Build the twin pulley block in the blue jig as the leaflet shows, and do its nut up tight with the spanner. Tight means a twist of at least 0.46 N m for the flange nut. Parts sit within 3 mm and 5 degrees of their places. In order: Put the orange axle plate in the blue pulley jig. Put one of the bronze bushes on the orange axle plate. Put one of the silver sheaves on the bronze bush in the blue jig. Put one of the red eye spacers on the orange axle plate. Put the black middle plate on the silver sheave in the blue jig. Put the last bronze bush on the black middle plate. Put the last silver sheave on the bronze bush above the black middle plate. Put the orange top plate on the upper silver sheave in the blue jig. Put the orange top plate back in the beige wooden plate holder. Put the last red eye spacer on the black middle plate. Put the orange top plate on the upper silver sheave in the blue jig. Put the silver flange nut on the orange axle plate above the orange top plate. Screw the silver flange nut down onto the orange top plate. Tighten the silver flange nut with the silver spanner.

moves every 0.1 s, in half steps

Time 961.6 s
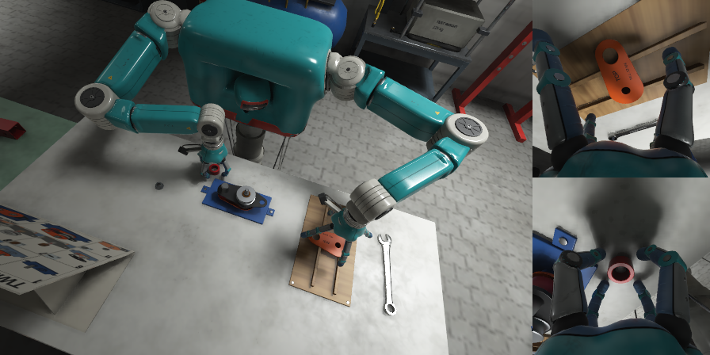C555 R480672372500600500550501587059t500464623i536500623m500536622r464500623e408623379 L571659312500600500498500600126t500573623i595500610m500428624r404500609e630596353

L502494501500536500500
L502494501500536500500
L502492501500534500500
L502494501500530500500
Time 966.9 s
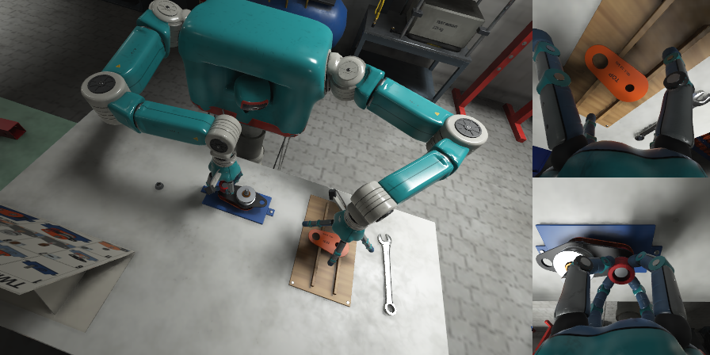C555 R490659347500600500453501588030t500479623i522500622m500522622r479500622e422607370 L572660311500600500534500594126t500573623i595500610m500428624r404500609e630596353

R499508504
R499506504t500513494m500484493
hold
R498500506
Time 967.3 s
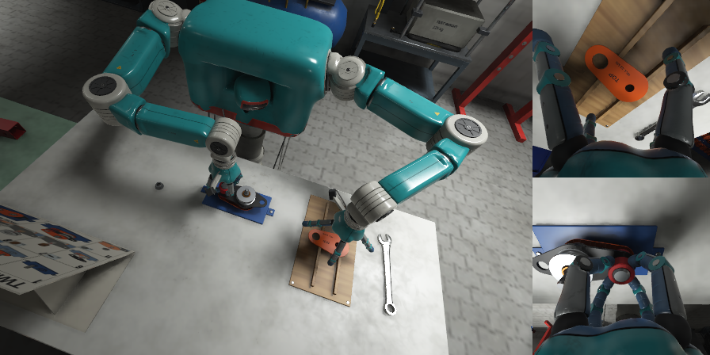C555 R491661347500600500453500588030t500479623i522500622m500522622r479500622e422608371 L572660311500600500534500594126t500573623i595500610m500428624r404500609e630596353

hold
hold
R501496503500500500500
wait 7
R501498503t500509496i487500494m500488495r513500494
Rt500503499i496500499m500496499r504500499
R499498504t500499500i501500500m500501500r499500500
R499498504502498501500t500498500i502500500m500502500r498500500
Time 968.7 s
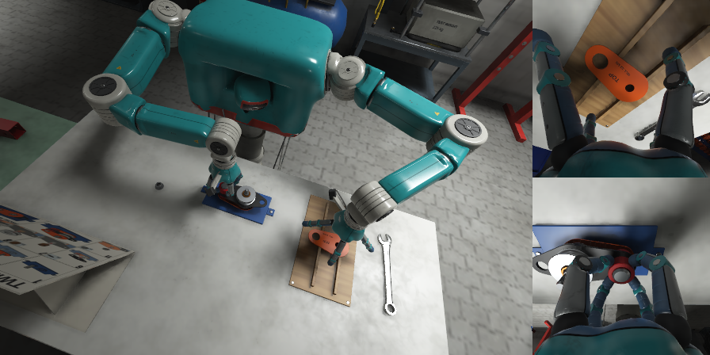C555 R490661347500600500453500588033t500477623i523500623m500523622r477500623e422608371 L572660311500600500534500594126t500573623i595500610m500428624r404500609e630596353

Rt500497500i503500500m500503500r497500500
R501496503t500496500i504500500m500505500r496500500
Rt500489499i510500500m500510500r490500500
hold
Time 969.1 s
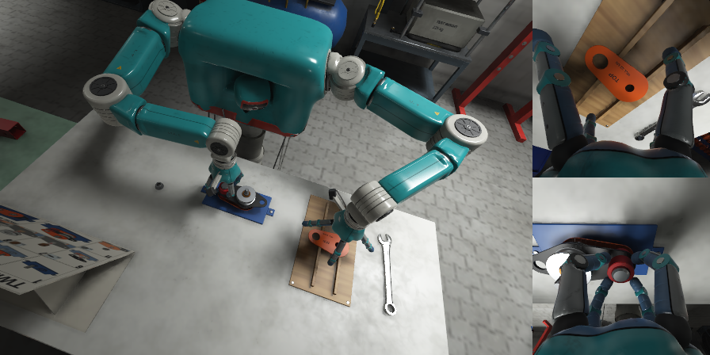C555 R490661348500600500452500588047t500469623i529500623m500530622r471500623e423608371 L572660311500600500534500594126t500573623i595500610m500428624r404500609e630596353

Rt500493500m500506501r493500500
Rr496500500
hold
Rm500501500
R501494503t500501500
hold
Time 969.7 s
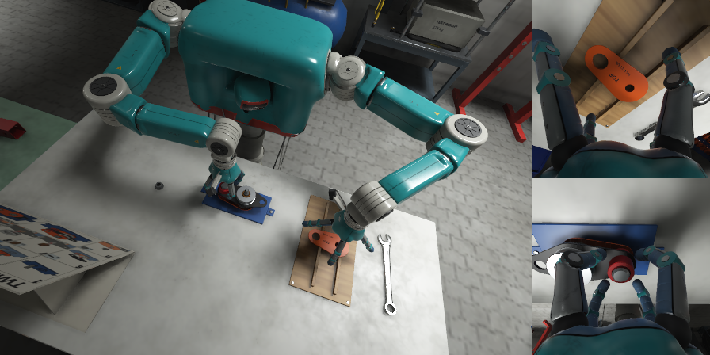C555 R490661348500600500452500588056t500465623i534500623m500534623r466500623e423608370 L572660311500600500534500594126t500573623i595500610m500428624r404500609e630596353

R501490503
R499472502
R499452502
R497426505499502502500
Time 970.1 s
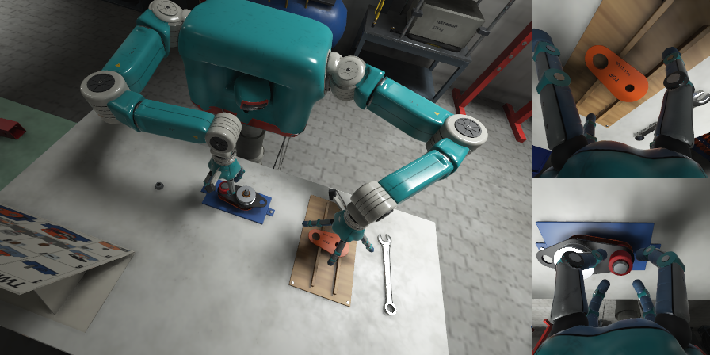C555 R490656348500600500452500588055t500466623i534500623m500534623r466500623e422605370 L572660311500600500534500594126t500573623i595500610m500428624r404500609e630596353

R487410508
R462414520500504500500
R435432531500506500500e436462519
R415460539500508500500e414456533
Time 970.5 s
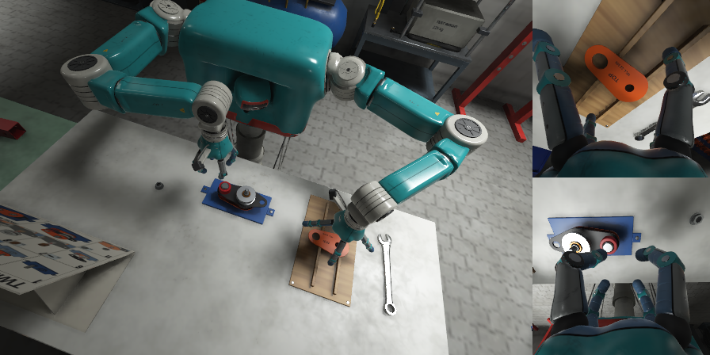C555 R484640351500600500455500589055t500466623i534500623m500535623r466500623e414596372 L572660311500600500534500594126t500573623i595500610m500428624r404500609e630596353

R407484543500508500500e407472543
R402494544500508500500e405490554
R399496545502510501500e408504560
R399492545502510501500e408500570
